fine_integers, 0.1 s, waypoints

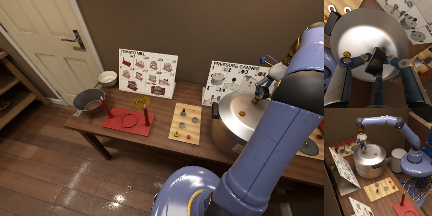R 546 -189 302, -2 7 -100, 21 -97 -7, 20, tips 0 -25 147, 10 10 144, -12 10 144. Base. Camera 14 167 735, 62 14 -78, 22 -98 0
54615,-18939,30167,-30512,-3252,128,2049,0,-2468,14695,1047,991,14382,-1175,1032,14358,0,0,0

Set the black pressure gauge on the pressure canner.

54225,-19026,30167,-30636,1543,-51,612,0,-1221,14197,845,205,14123,-1098,132,14152,21,24,2
